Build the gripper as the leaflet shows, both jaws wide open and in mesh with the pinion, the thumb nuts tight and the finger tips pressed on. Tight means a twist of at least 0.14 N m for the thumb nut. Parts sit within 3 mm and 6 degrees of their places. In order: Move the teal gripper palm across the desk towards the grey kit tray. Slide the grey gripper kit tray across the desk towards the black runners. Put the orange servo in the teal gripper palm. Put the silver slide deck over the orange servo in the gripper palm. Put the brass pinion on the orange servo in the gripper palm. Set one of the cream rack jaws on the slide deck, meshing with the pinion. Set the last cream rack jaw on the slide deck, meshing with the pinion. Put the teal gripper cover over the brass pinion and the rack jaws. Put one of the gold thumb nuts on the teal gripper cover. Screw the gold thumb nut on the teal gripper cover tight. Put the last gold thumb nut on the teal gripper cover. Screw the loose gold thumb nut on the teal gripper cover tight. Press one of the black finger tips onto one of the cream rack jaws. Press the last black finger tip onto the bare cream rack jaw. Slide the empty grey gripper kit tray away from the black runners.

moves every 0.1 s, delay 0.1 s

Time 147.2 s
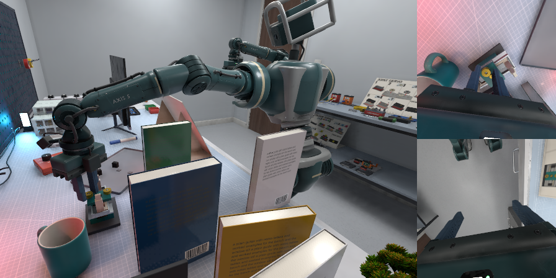C522 R539535563500600500414500450110e610496582 L429586362500600500526500597027e492509397

L500500500500489500500
hold
hold
L500500500500500500473
hold
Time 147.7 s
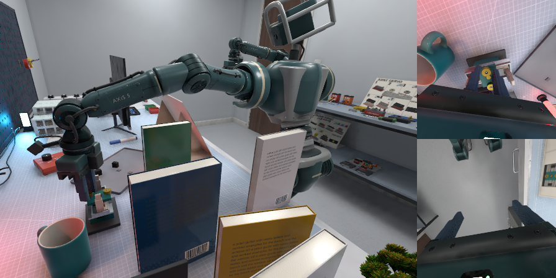C522 R539535563500600500414500450110e610496582 L429586362500600500498500600027e492509397

hold
hold
L500500500500504500500
L500500501500523500500
L500500501500543500500
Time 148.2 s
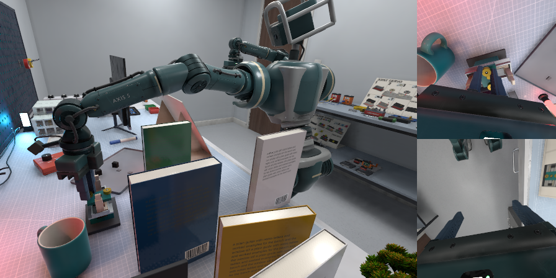C522 R539535563500600500414500450110e610496582 L429586362500600500504500600019e492509397

L500500501500553500500e502502498
L500500500500554500500
L500500500500555500500
L500500501500555500500
L500500501500554500500
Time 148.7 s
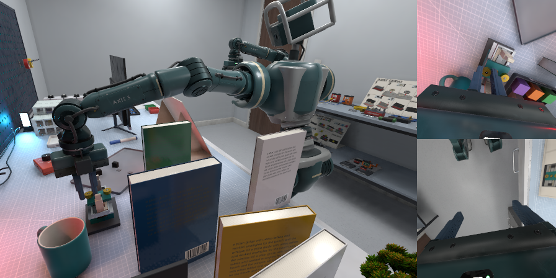C522 R539535563500600500414500450110e610496582 L429586362500600500585500553019e493511395

L500500501501555500500
L500500501501555500500e501503499
L500500501500555500500
L500500501500554500500
L500500501501554500500
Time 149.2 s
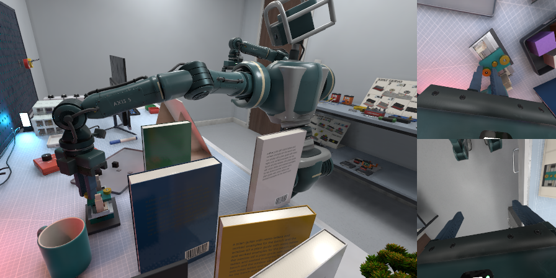C522 R539535563500600500414500450110e610496582 L428586362500600500590500456019e495512394

L500500501501555500500
L500500501500555500500
L500500501500555500500
L500500501500555500500
L500500501500555500500e500502499
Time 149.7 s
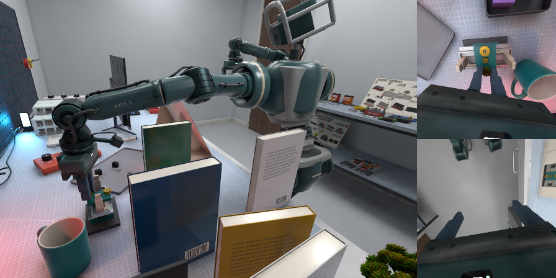C522 R539535563500600500414500450110e610496582 L428586362500600500510500400019e496515393

L500500501500554500500
L500500501500554500500
L500499501500554500500
L500499501500555500500
L500499501500555500500
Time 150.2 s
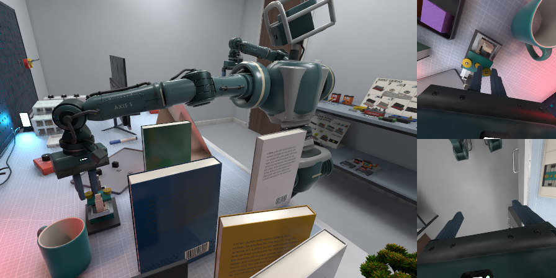C522 R539535563500600500414500450110e610496582 L428586362500600500421500439019e497517392

L500499501500555500500e498500500
L500500501500555500500
L500500501500555500500
L500500500500555500500
L500500500500555500500
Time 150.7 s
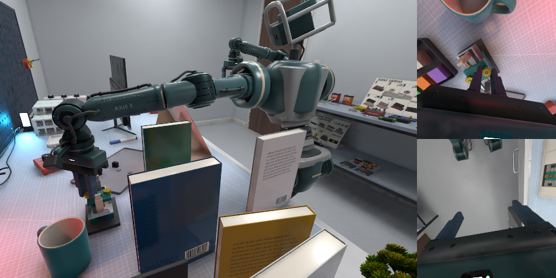C522 R539535563500600500414500450110e610496582 L429586362500600500406500535019e497518392

L500500500500551500500
L500500501500532500500
hold
hold
L500500500500500500500
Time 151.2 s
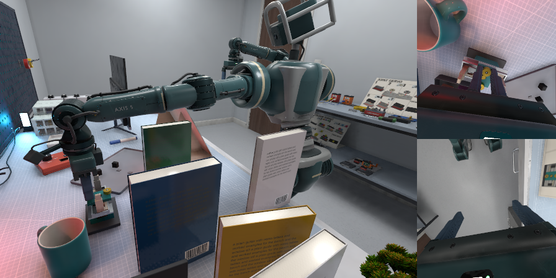C522 R539535563500600500414500450110e610496582 L429586362500600500442500581019e497520392

hold
hold
L500500501500500500514
L500500501500500500508
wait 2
L500500499500496500500
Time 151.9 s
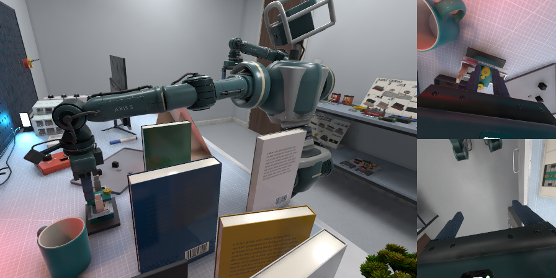C522 R539535563500600500414500450110e610496582 L429586363500600500442500582027e497520392

L500500499500477500500
L500500500500457499500e498494503
L500499500500447499500
L500499500500445500500
L500500500500446500500
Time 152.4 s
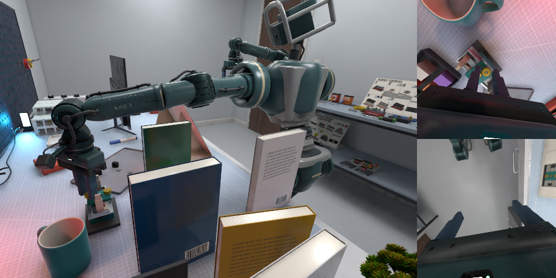C522 R539535563500600500414500450110e610496582 L429586363500600500405500531027e496518392

L500500500500446500500
L500500500500445500500
L501500500500445500500
L501500500500445500500
L500500500500446500500e498493502
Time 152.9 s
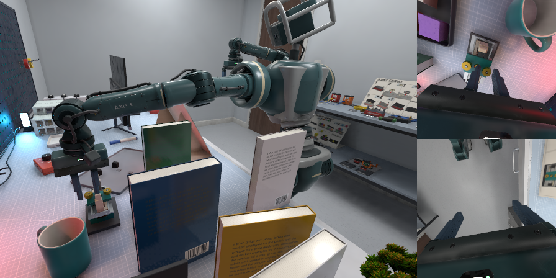C522 R539535563500600500414500450110e610496582 L429586363500600500423500436027e497518392

L500500500500445500500
L500500500500445499500
L500500500500445500500
L499500500500446500500
L500500500500445500500
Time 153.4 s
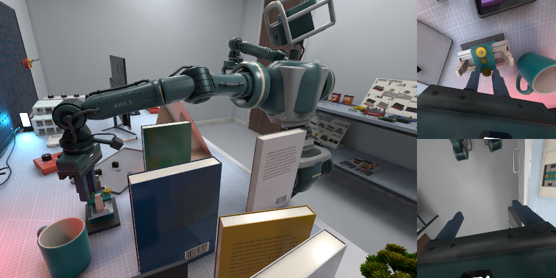C522 R539535563500600500414500450110e610496582 L428586362500600500513500401027e496515393

L500500500500445500500
L501500500500446500500
L501500500500446500500e498494502
L500500500500445500500
L499500500500445500500
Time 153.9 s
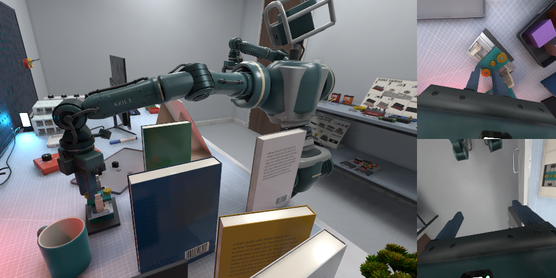C522 R539535563500600500414500450110e610496582 L429586362501600500591500458027e495513394

L499500500500445500500
L500500500500446500500
L500500500500446500500e499493504
L500500500500445500500
L500500500500445500500
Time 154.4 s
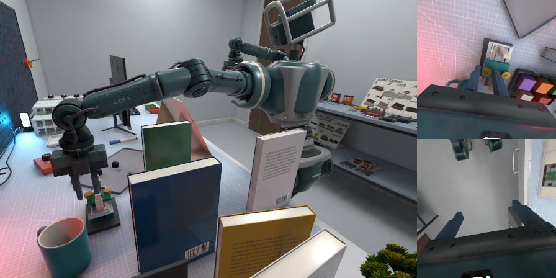C522 R539535563500600500414500450110e610496582 L429586362500600500583500556027e493511395

L500500500500446500500
L500500500500446500500
L500500500500449500500
L500500500500468500500
L500500500499488500500
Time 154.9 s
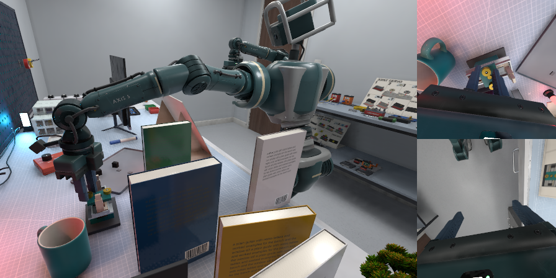C522 R539535563500600500414500450110e610496582 L429586362500600501503499600027e492509396

hold
hold
L500500499500500500473
hold
hold
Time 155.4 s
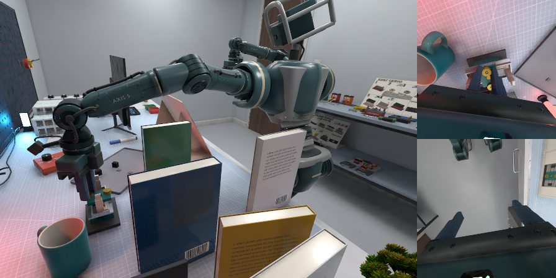C522 R539535563500600500414500450110e610496582 L429586362500600500498500600020e492509397

hold
L500500500500504500500
L500500500500523500500e499500500
L500500500500543500500
L500500500500553500500
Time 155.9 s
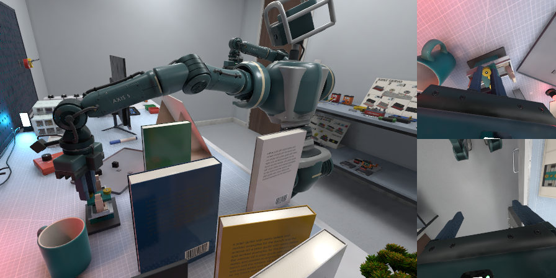C522 R539535563500600500414500450110e610496582 L429586362500600500521500598019e492509397

L500500500500554500500
L501500501500554500500
L501500501501554500500
L500500501501555500500e502503499
L500500501500555500500
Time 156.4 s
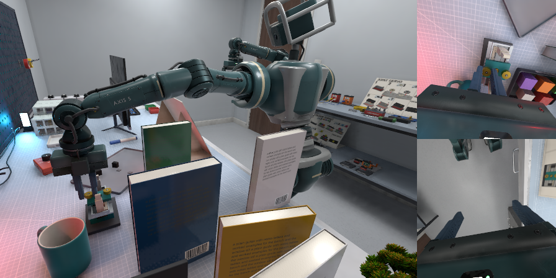C522 R539535563500600500414500450110e610496582 L429586362500600500594500535019e494511395

L500500501500555500500
L500500501500555500500
L500500501500555500500
L500500501500555500500
L500500501500554500500
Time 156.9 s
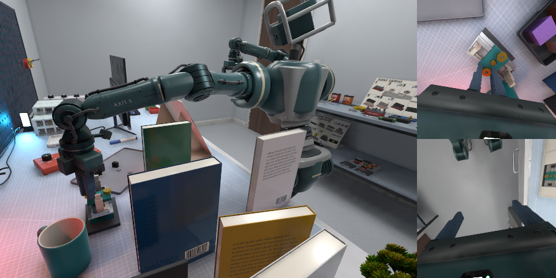C522 R539535563500600500414500450110e610496582 L428586362500600500579500439019e495514394

L500500501500555500500e500502499
L500500501500555500500
L500500501500555500500
L500500501500554500500
L500500501500554500500
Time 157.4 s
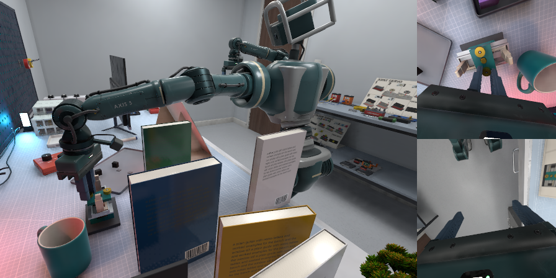C522 R539535563500600500414500450110e610496582 L428586362500600500490500401019e496516393

L501500501500555500500
L501500500500555500500
L501500500500555500500e500500500
L500500500500555500500
L501500500500555500500
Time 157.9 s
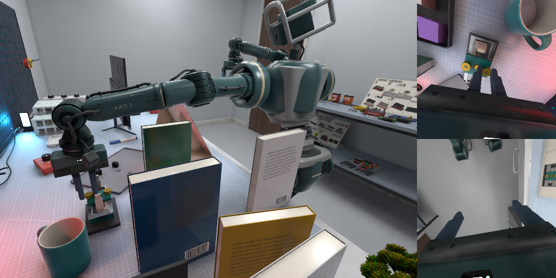C522 R539535563500600500414500450110e610496582 L429586363500600500410500456019e496518392

L501499500500554500500
L501499500500555500500
L501500500500555500500
L501500500500554500500
L501500500500551500500
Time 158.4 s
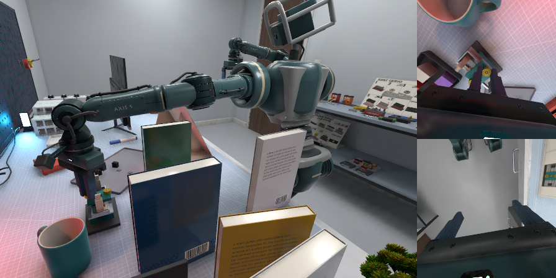C522 R539535563500600500414500450110e610496582 L429586362500600500415500553019e497519392

L501500500500532500500
L501500500500512500500
hold
hold
L501499500500500500515
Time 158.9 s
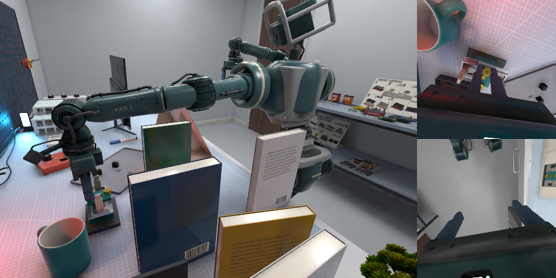C522 R539535563500600500414500450110e610496582 L429586362500600500442500582019e497520392

L501499500500499500508
hold
hold
L499501500500496500500
L500500500500478500500e499496501
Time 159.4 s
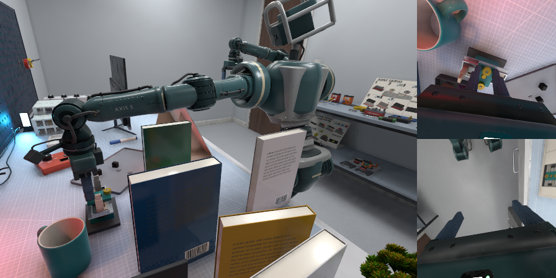C522 R539535563500600500414500450110e610496582 L429586362500600500441500581027e497520392

L500500501500458500500
L500500500500447500500
L500500500500445500500
L500500500500445500500
L500500500500446500500
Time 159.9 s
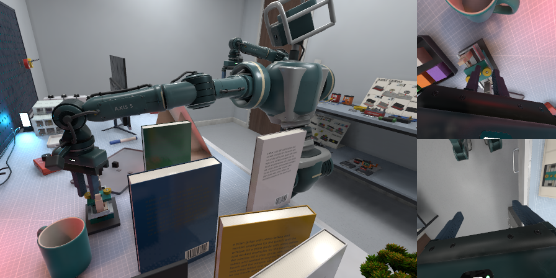C522 R539535563500600500414500450110e610496582 L429586363500600500401500512027e497519392

L500500500500446500500e500495501
L500500500500445500500
L500500500500445500500
L500500500500445500500
L500500500500446500500e497496501
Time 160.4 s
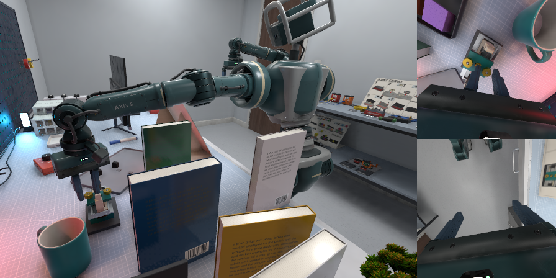C522 R539535563500600500414500450110e610496582 L429586362500600500438500422027e497517392

L500500501500446500500
L500500501500445500500
L500500500500445500500
L500500499500446500500e497494503
L499500500501445500500
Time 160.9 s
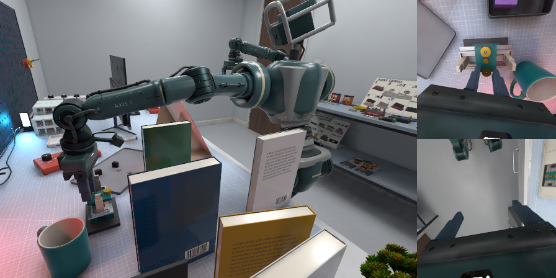C522 R539535563500600500414500450110e610496582 L428586362500600500533500406027e496515393

L500499500500445500500
L500500500500446500500
L500500500500446500500
L500500500500445500500
L500500500500445500500
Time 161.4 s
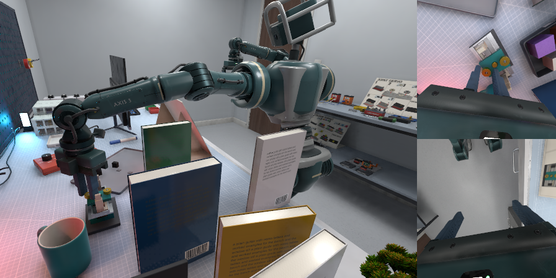C522 R539535563500600500414500450110e610496582 L429586362500600500598500478027e495513394

L500500500500446500500e496495503
L500500500500445500500
L500500500500445500500
L500500500500446500500
L500500500500446500500e496494504
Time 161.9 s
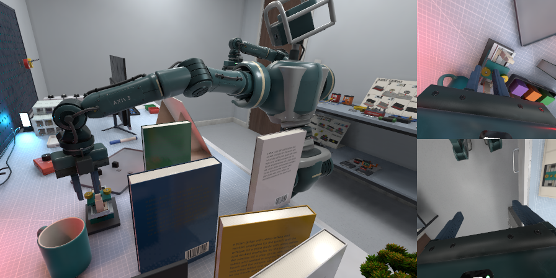C522 R539535563500600500414500450110e610496582 L429586362500600500570500571027e493511395

L500500500500445500500
L500500500500449500500
L500500500500468500500
L500500500500488500500
hold
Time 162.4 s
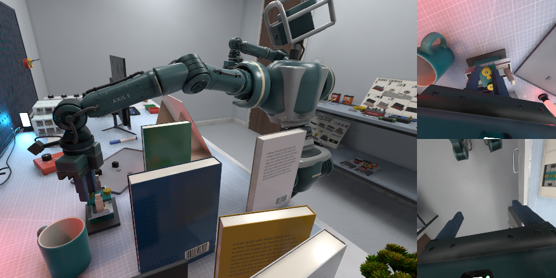C522 R539535563500600500414500450110e610496582 L429586362500600500499500600027e492509397

hold
L499500500500501500473
hold
L500500500
hold
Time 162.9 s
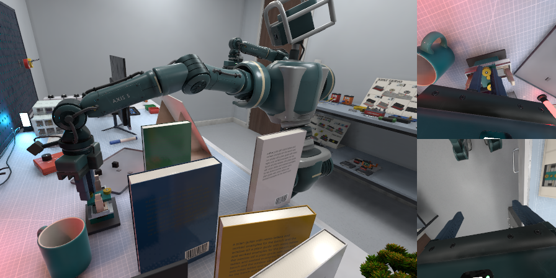C522 R539535563500600500414500450110e610496582 L429586362500600500498500600019e492509397

L500500501500504500500
L500500501500522500500
L500500501500542500500
L500500501500553500500
L500500501500555500500
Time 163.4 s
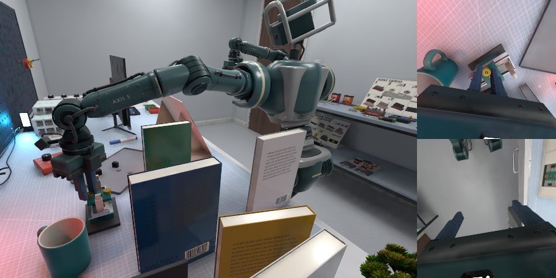C522 R539535563500600500414500450110e610496582 L429586362500600500539500592019e492510396

L500500501500555500500e503502498
L500500501500555500500
L500500501501555500500
L500500501501555500500
L500500501501555500500
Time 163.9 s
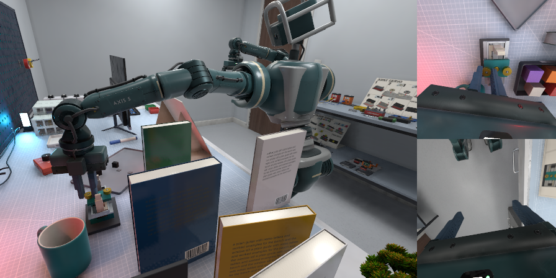C522 R539535563500600500414500450110e610496582 L429586362500600500599500515019e494512395

L500500501500555500500
L500500501500555500500e502503498
L500500501501555500500
L500500501501554500500
L500500501500555500500
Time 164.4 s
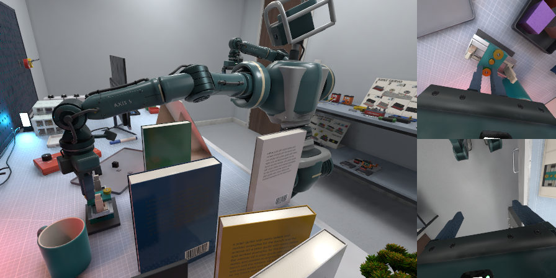C522 R539535563500600500414500450110e610496582 L428586362500600500565500424019e495514393

L501500501500555500500e501501498
L501500501500555500500
L500500501500555500500
L500500501500555499500
L500499501500554499500
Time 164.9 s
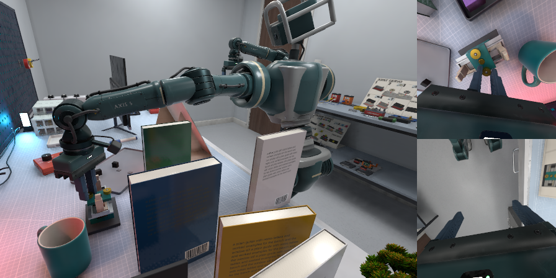C522 R539535563500600500414500450110e610496582 L428586362500600500469500405019e496516392

L501499501500554500500
L501499501501555500500
L501499501501555500500
L501500501500554500500e499500499
L501500501500555500500
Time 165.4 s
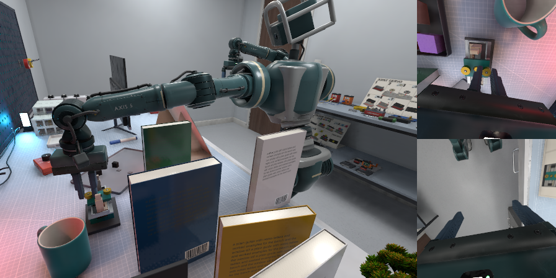C522 R539535563500600500414500450110e610496582 L429586362500600500403500475019e497518392

L500500501500555500500
L500500501500554499500
L500499501500555500500
L500499501500551500500
L500499501500532500500
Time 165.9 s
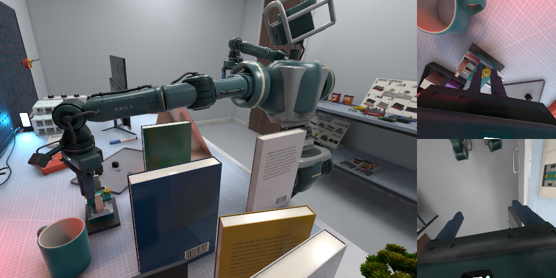C522 R539535563500600500414500450110e610496582 L429586362500600500427500569019e497519392

L500499501500512500500
hold
hold
L500499500500499500515
L500499501500499500508
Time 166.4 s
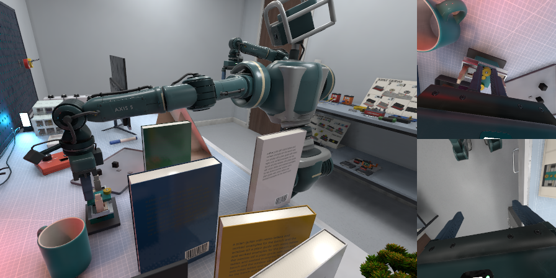C522 R539535563500600500414500450110e610496582 L429586362500600500442500582019e497520392

hold
L501500499500500499500
L501501499500497499500
L500501500500478500500
L500500500500458500500e500497501
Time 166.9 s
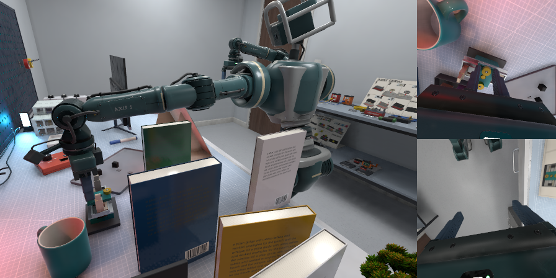C522 R539535563500600500414500450110e610496582 L429586363500600500438500578027e497520392

L500500499500449500500
L500500500500448500500
L500500501500447500500
L500500500500447500500e498496501
L500500500500448500500
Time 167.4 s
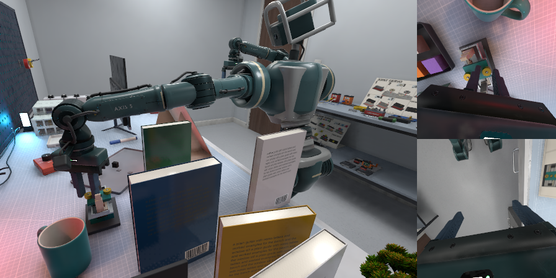C522 R539535563500600500414500450110e610496582 L429586363500600500400500495027e497519392

L500499500500448500500
L500499500500447500500
L500500500500447500500
L500501500500447500500e499493502
L500500500500448500500
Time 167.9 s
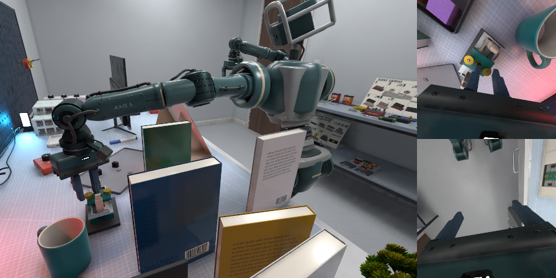C522 R539535563500600500414500450110e610496582 L428586363500600500448500415027e496517392

L500500500500448500500
L500500501500447500500
L500500501500447500500
L500499500500448500500
L500500500500448500500
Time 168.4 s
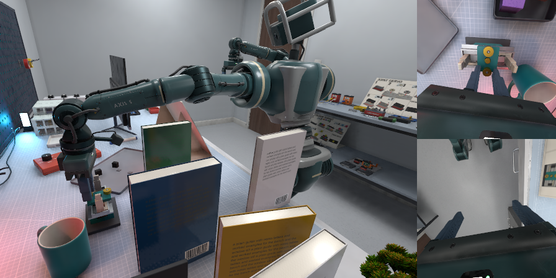C522 R539535563500600500414500450110e610496582 L428586362500600500541500409027e496515393

L501500500500447500500
L501500500500447500500
L500500499500447500500e496494504
L499500499500447500500
L500500500500447500500
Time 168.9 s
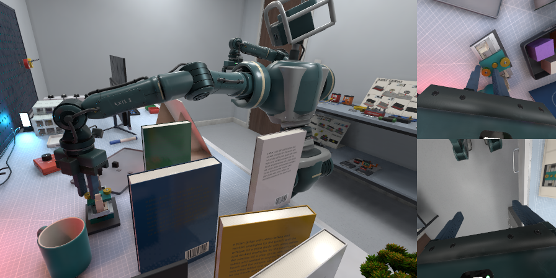C522 R539535563500600500414500450110e610496582 L429586362500600500599500484027e495513394

L500500500500448500500
L500500500500448500500
L500500500500448500500
L500500500500447500500
L500500500500447500500e497494504
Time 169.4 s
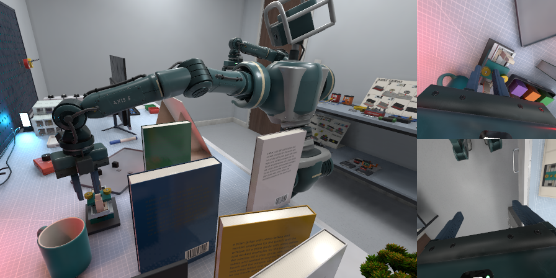C522 R539535563500600500414500450110e610496582 L429586362500600500569500572027e494511395

L500500500500448500500
L500500500500447500500
L499500500500451500500
L500500500499469500500
hold
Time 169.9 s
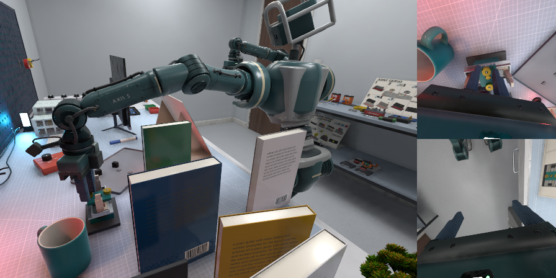C522 R539535563500600500414500450110e610496582 L429586362500600500484500599027e492509397

hold
L500500500500500500500
hold
hold
L500500500500500500473
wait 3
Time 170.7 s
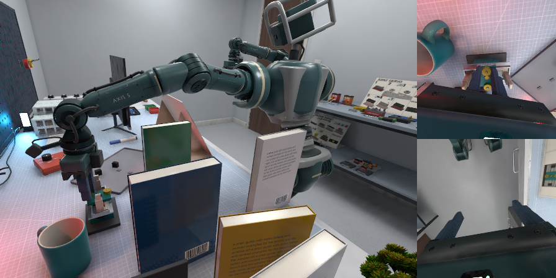C522 R539535563500600500414500450110e610496582 L429586362500600500480500598020e492508397

L500500500501502500500
L499500501501508500500
L499501501500517500500
L499502501500533500500
L500502501500546500500
